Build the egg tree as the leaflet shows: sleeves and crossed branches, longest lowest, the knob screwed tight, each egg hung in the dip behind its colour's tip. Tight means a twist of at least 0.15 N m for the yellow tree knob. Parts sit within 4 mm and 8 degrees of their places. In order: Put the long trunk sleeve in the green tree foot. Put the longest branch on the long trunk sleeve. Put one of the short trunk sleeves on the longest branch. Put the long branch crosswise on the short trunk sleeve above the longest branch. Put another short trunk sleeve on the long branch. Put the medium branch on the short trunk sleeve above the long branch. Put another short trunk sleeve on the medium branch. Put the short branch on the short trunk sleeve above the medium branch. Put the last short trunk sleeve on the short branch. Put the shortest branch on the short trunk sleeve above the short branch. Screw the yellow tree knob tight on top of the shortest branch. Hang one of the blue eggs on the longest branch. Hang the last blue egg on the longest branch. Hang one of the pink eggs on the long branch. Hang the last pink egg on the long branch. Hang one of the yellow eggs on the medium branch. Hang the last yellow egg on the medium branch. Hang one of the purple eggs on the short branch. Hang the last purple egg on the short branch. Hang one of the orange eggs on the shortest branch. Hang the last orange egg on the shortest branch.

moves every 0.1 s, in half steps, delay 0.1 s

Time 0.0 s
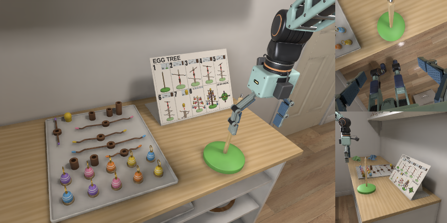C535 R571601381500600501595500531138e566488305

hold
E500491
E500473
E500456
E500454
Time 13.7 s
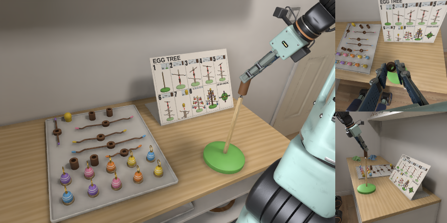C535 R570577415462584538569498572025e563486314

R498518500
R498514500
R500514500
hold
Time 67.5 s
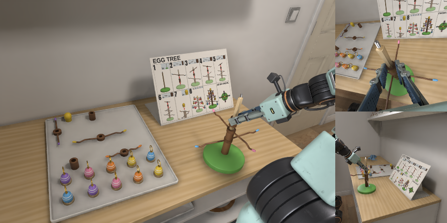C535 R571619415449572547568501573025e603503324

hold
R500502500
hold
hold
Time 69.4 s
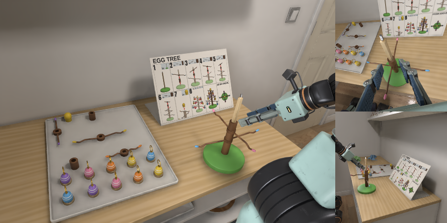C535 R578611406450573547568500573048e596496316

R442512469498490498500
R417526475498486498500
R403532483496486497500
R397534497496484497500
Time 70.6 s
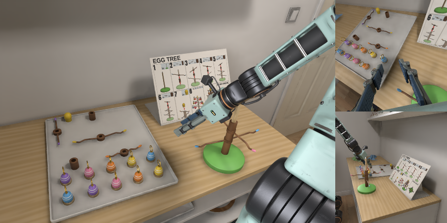C535 R522625410444579527543500590048e588502343

R400528535499486496500
R400530535499486496500
R402528534499488496500
R402528534501488496500
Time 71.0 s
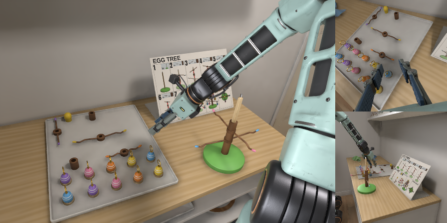C535 R503631417444580520534501594048e573508359

R400528533501486496500
R400528533501486496500
R400528535501486496500
R400528535501486496500
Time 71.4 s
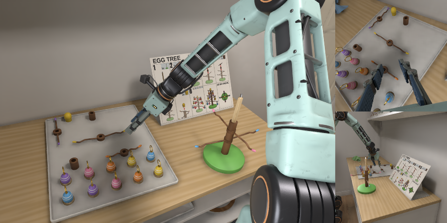C535 R481637424445582513523501597048e555516370

R402528534501486494500
R413526529501488496500
R432520524500492498500
R457512518502496498500
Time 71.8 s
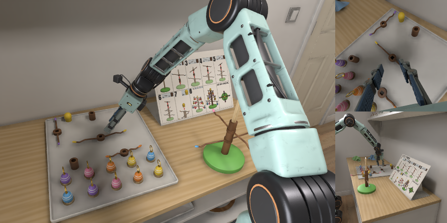C535 R457644432447585505511501599048e535527377

hold
R498500502
hold
hold
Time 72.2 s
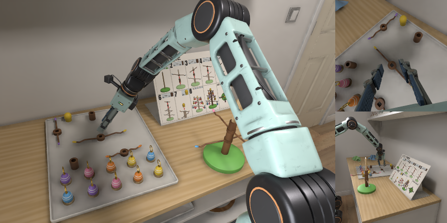C535 R452645434448585505509500600048e530531377

R494518499e489512504
R488538500500498500500e484528512
R484550498e485538516
R486550498e490536515
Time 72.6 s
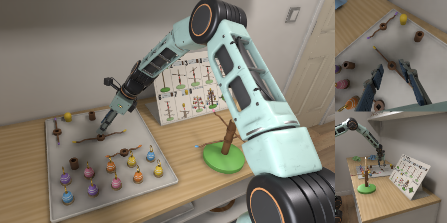C535 R450649434447585504508500600048e529534379

R490542499e490532513
R492530499e495524509
R496516499e497514506
Re500504502
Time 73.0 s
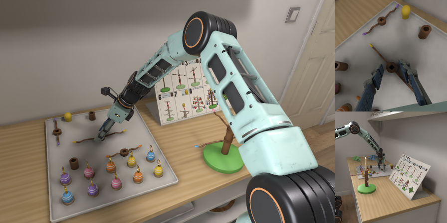C535 R448659434447585504508500600048e527541381

hold
hold
R500500502500500500471
hold
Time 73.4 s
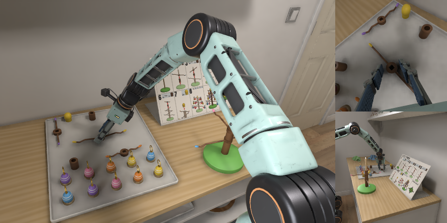C535 R448659434447585504508500600048e527541381

R500500500
hold
hold
hold
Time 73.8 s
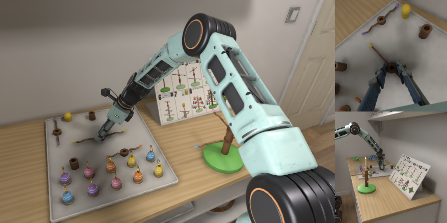C535 R448659434447585504508500600030e527541381

hold
hold
R502470500
R506442499
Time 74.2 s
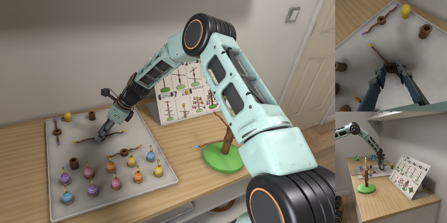C535 R448659434447585504508500600030e527541381

R525430496
R544434492
R566436492
R582440490e556438474
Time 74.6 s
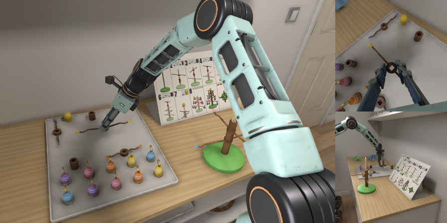C535 R454644433447585505508499600030e531530377

R589444489e557442472
R589444487e555446468
R589444487
R589444487498500500500
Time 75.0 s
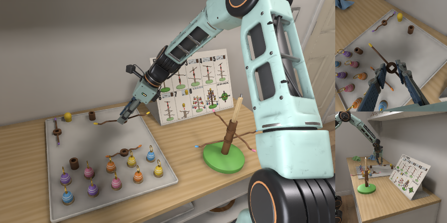C535 R474631430447585505509499600030e544517371

R589444489
R591442489
R589444487
R589444487498500500500
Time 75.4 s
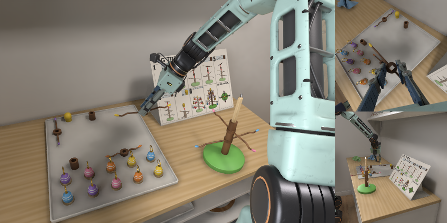C535 R493619428447585505509499600030e555507361

R591442489
R591444489
R591444489
R591444489500500500500
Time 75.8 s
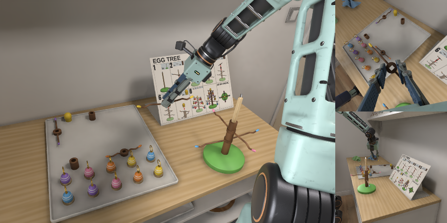C535 R510608425447585505510500600030e563499351

R589444489
R591446487498500500500
R595452490
R599456491
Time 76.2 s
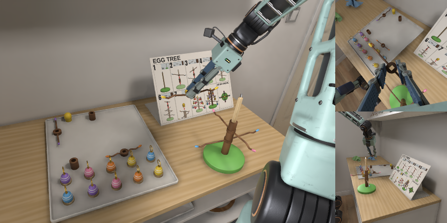C535 R533594421447585506510500599030e567494341

R599460489
R599468487500502500500
R599476487
R599480489
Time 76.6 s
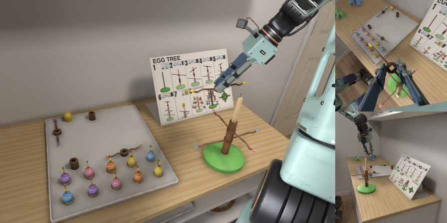C535 R551587419447585506511500599030e571493336

R582488490
R560494493
R531498497
hold
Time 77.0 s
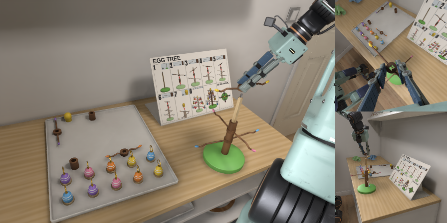C535 R570584416447585506511500599030e576494336

hold
hold
R496516501500502500500
R494530501
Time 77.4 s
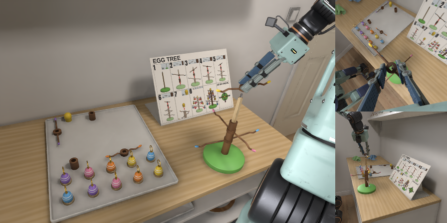C535 R570584416448585506511500599030e576494336

R496532501
R498526500
R500520500
R500516500
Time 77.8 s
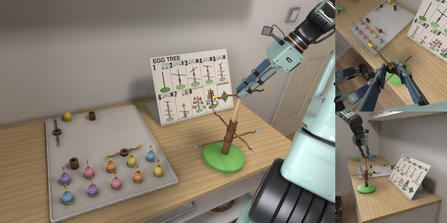C535 R570590416447585506512500599030e577495338

R500514500
R498516502
hold
hold
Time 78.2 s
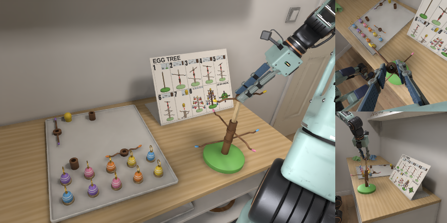C535 R570593416448585506512500599030e578496339

R498502502
hold
R498506502
R498526502
R498550502
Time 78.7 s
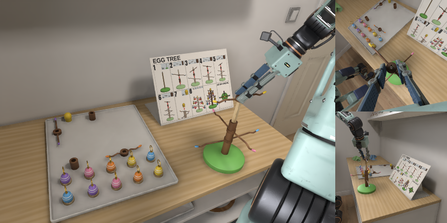C535 R570594416448585506512500599030e578496339

R498570502
R498578500
R498570500
R498552502
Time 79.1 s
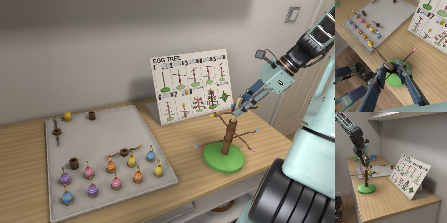C535 R570607416447585506511500599030e581500344

R498536502
R498522502
R498512502
hold
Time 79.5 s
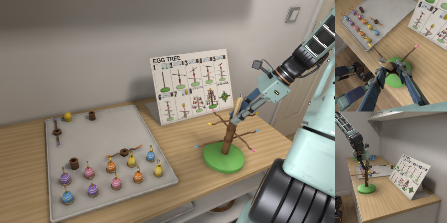C535 R570616416447585506512500599030e584503347

hold
R500500500
hold
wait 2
R500502502500500500514
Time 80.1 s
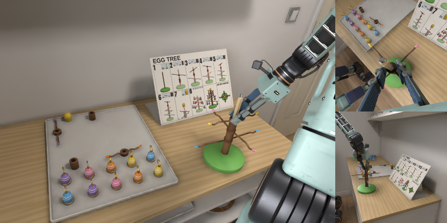C535 R570616416448585506512500599030e584503347

hold
R498502500
hold
R500498500
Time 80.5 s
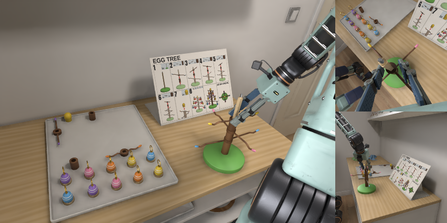C535 R570616417448585506512500599044e584503347

R502498500
R506490499
R516474498
R525458498
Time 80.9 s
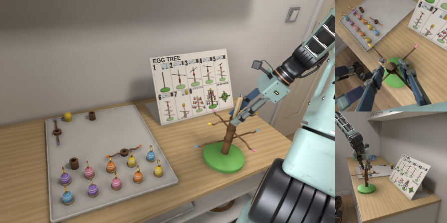C535 R570615416447585506512500599044e584502347

R527452498
R514458498500502500500
R490476500498504500500
R457496506498508500500
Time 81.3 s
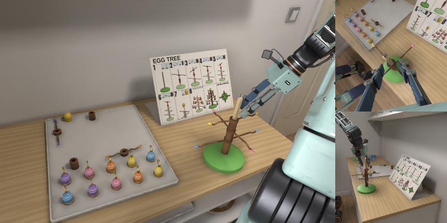C535 R575606416448585507512500599044e583500343

R426512511500510500500
R405520512500512500500
R399524513500514500500
R393526512500514500500
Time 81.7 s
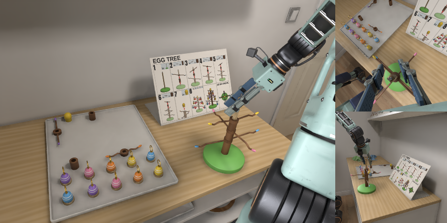C535 R561607418448585510520500598044e577497342

R393524512500514500500
R392524516502516500500
R394524518502516500500
R394526520500514500500
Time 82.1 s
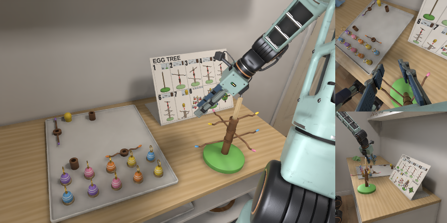C535 R540612421450585515529501596044e570497344

R395526523500514500500
R395528527500516500500
R397528529502516500500
R398528531502514500500
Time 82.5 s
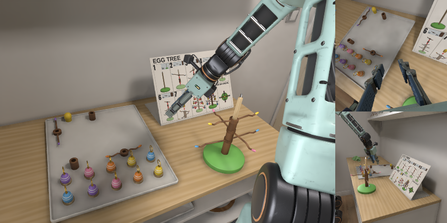C535 R514619427452585521541501591044e562499350

R400528533502514500500
R399530537500516500500
R401530540500516500500
R403532542502516500500
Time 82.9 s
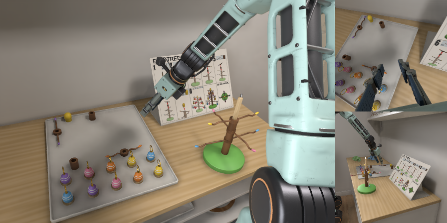C535 R492625434455585526551501586044e550505359

R404532546502516500500
R406532546502514500500
R402532546502514500500
R404534546502516500500
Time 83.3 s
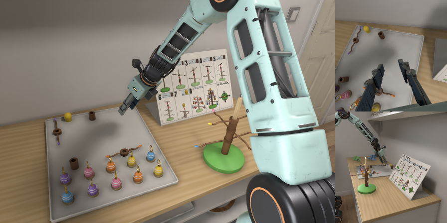C535 R471632444457585531560501580044e531514365

R406532546502516500500
R408532549502516498500
R406532548502516498500
R411530543502514500500
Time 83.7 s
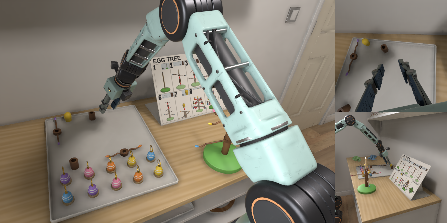C535 R450639454461585535568501573044e510528366

R432524534502510500500
R454516525502508500500
R480508513
R495502503
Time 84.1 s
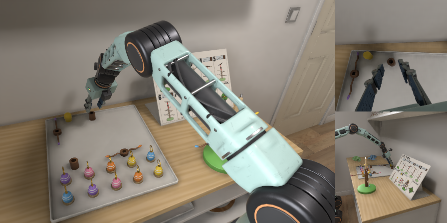C535 R434644461465585539574500567044e497545366

hold
hold
R497518508500494500500
R494534513500488500500
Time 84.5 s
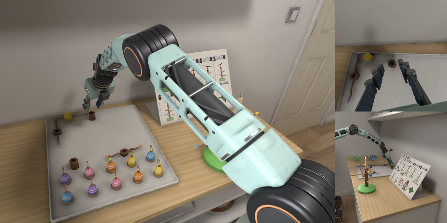C535 R433644462465585539574500567044e496546365

R492544515500486500500
R490540513502486502500
R493534509502490502500
R497528508
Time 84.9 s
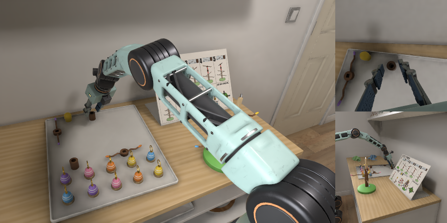C535 R431652465461585536568500574044e498555371

R497516504500498500500
hold
hold
hold
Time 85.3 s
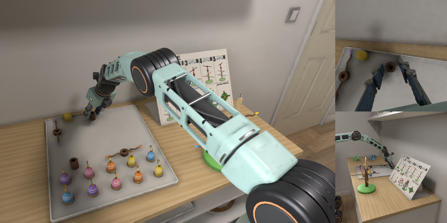C535 R431656466460585535566500575044e499560372

R500500500500500500469
hold
hold
hold
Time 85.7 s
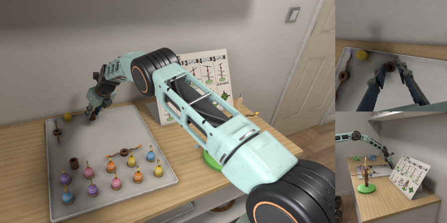C535 R431656466460585535566500575027e499560372

hold
hold
hold
hold
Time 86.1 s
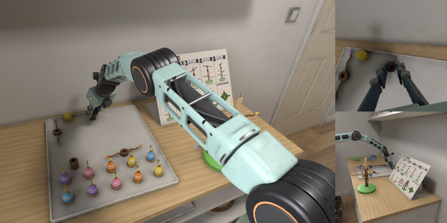C535 R431656466460585535566500575025e499560372

R502468498
R507438497e500450488
R526426492500496500500e512430488
R547436485500492500500
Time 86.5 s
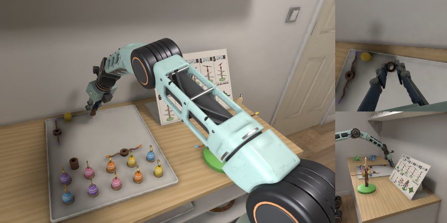C535 R432648465460585535566500575025e499554371

R570440478498488500500
R585444470498486500500
R594448468498484500500
R594448466498484500500
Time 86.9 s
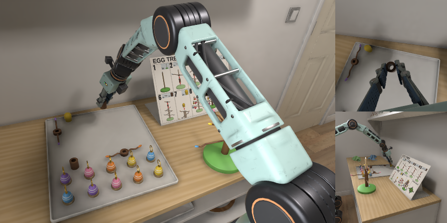C535 R448635459457584532559500581025e510534370

R594446468498484500500
R594448468498484500500
R598448470498484500500
R596448470498484500500
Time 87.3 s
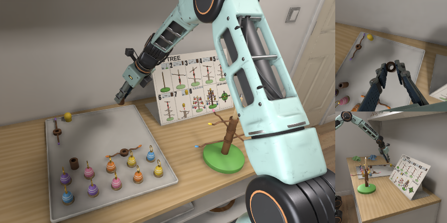C535 R469624452453584527550500587025e528518367

R596446468498484500500
R594448468498484500500
R596450470498484498500e548462465
R598448470498484500500e542464462
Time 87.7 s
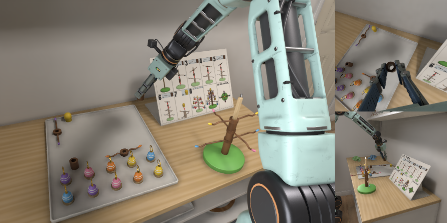C535 R489612445451584522539499592025e543507360

R596448470498486500500e542470464
R596448470498486500500
R596448470498484500500
R596448470498484500500
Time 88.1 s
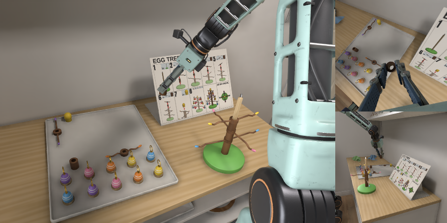C535 R510601437449585516529499596025e552499351

R600452471498484500500
R602454469498484500500
R600460469498484500500
R602462469500484500500
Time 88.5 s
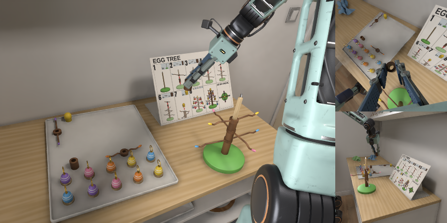C535 R531591430448585510518500598025e559495344

R606468467500484500500
R606474466498484500500
R606480465498484500500
R602484467498486500500
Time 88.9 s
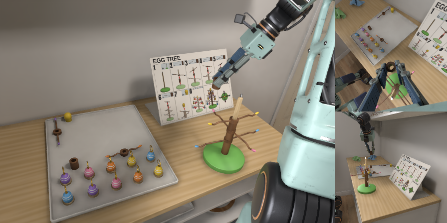C535 R550585423447585505508499600025e566494341

R587490473498488500500
R564496481500492500500
R536500489
hold
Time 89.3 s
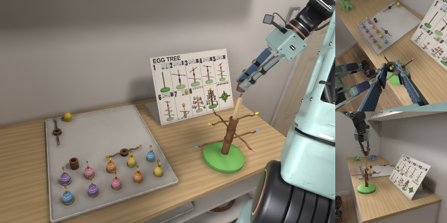C535 R570582417447584500499499600025e572496341

R500500500498498498500
hold
R500500502500500500500
R500502500
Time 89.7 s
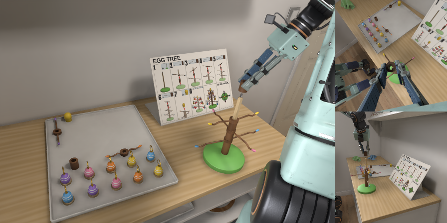C535 R570582416447585499498500600025e572496342

R500516500500498500500
R498532502500498498500
R498534502
R500526500
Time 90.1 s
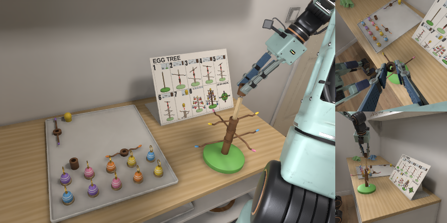C535 R570587417448585498497500600025e572497343

R502518498
R502516500
R500512502
hold
